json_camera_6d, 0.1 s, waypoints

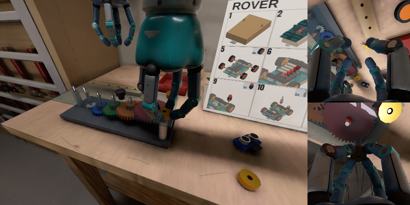R 19 12 187, 0 84 54, 83 29 -47, 19, tips 0 -17 123, 16 0 123, 0 16 122, -16 0 123. L -102 -170 306, 0 84 54, -7 -54 84, 36, tips 0 25 123, 24 0 123, 0 -25 123, -25 0 123. Base. Head 26 33. Camera 198, 0 -84 -55
{"right": {"position": [0.019, 0.012, 0.187], "rotation": [0.552, -0.450, 0.702, 0.834, 0.294, -0.467], "gripper": 0.019, "thumb": [0.000, -0.017, 0.123], "index": [0.016, 0.000, 0.123], "middle": [0.000, 0.016, 0.122], "ring": [-0.016, 0.000, 0.123]}, "left": {"position": [-0.102, -0.170, 0.306], "rotation": [-0.997, 0.038, -0.064, -0.074, -0.543, 0.836], "gripper": 0.036, "thumb": [0.000, 0.025, 0.123], "index": [0.024, 0.000, 0.123], "middle": [0.000, -0.025, 0.123], "ring": [-0.025, 0.000, 0.123]}, "base": [0.000, 0.000, 0.000], "head": [0.454, 0.577]}

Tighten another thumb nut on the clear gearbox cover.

{"right": {"position": [0.019, 0.012, 0.186], "rotation": [0.941, -0.184, 0.283, 0.338, 0.503, -0.796], "gripper": 0.005, "thumb": [0.000, -0.006, 0.117], "index": [-0.004, 0.000, 0.114], "middle": [0.000, 0.001, 0.114], "ring": [0.001, 0.000, 0.113]}, "left": {"position": [-0.102, -0.170, 0.306], "rotation": [-0.998, 0.035, -0.061, -0.071, -0.545, 0.836], "gripper": 0.036, "thumb": [0.000, 0.025, 0.123], "index": [0.025, 0.000, 0.123], "middle": [0.000, -0.025, 0.123], "ring": [-0.024, 0.000, 0.123]}, "base": [0.000, 0.000, 0.000], "head": [0.454, 0.577]}
